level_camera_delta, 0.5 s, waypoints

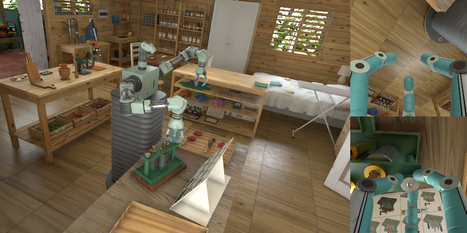R 71 731 1197, 1 100 -1, 93 0 38, 22, tips 0 -18 146, 20 5 146, -12 15 146. L 259 581 1871, 0 100 0, -73 0 -68, 46, tips 0 31 146, 27 -15 147, -27 -15 147. Base. Camera 910, 5 43 90, 99 -10 0

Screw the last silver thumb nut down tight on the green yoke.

R499500500501598499484t501515493i472501487m511472487 L500500501500500500501t500500500i500499500m500500500 B500500500
